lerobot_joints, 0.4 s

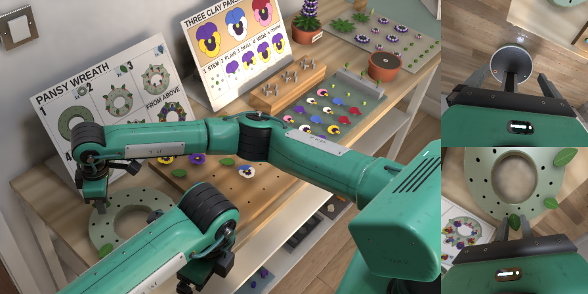R joints 74 15 -70 66 -111 98 9, 717 -76 91, -1 0 -100, -61 79 0, 25. L joints 93 21 -78 128 -80 99 -72, 359 23 232, -1 0 -100, 0 -100 0, 110. Torso joints 579. Base. Camera 144 382 1019, 34 -60 -72, -85 -53 4
{"right_j1.pos": 74.1, "right_j2.pos": 14.5, "right_j3.pos": -69.8, "right_j4.pos": 65.7, "right_j5.pos": -110.8, "right_j6.pos": 97.9, "right_j7.pos": 9.3, "right_grip.pos": 23, "left_j1.pos": 92.7, "left_j2.pos": 21.0, "left_j3.pos": -77.8, "left_j4.pos": 128.0, "left_j5.pos": -79.5, "left_j6.pos": 98.8, "left_j7.pos": -71.9, "left_grip.pos": 100, "t1.pos": 579.3, "forward.pos": 0.0, "left.pos": 0.0, "turn_left.pos": 0.0}

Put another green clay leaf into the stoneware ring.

{"right_j1.pos": 74.0, "right_j2.pos": 9.2, "right_j3.pos": -71.1, "right_j4.pos": 57.9, "right_j5.pos": -112.2, "right_j6.pos": 94.3, "right_j7.pos": 6.9, "right_grip.pos": 0, "left_j1.pos": 92.7, "left_j2.pos": 21.0, "left_j3.pos": -77.8, "left_j4.pos": 128.1, "left_j5.pos": -79.5, "left_j6.pos": 98.8, "left_j7.pos": -71.9, "left_grip.pos": 100, "t1.pos": 579.3, "forward.pos": 0.0, "left.pos": 0.1, "turn_left.pos": 0.0}
